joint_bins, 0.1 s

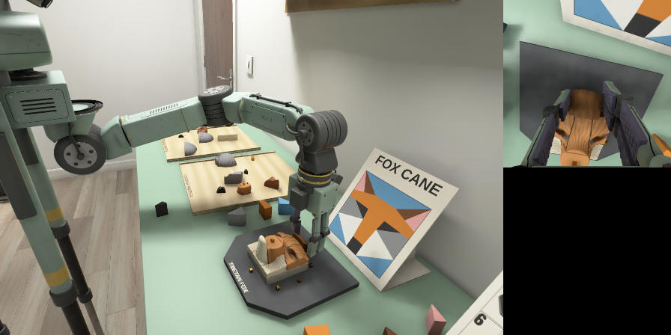R joints 10 104 88 82 -103 -94 82, 579 -457 904, 0 0 -100, 8 -100 0, 45. Torso joints 611. Base. Camera 216 -781 1311, 50 74 -45, 83 -55 2

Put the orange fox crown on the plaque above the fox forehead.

128 128 128 129 128 128 128 79 128 128 128 128
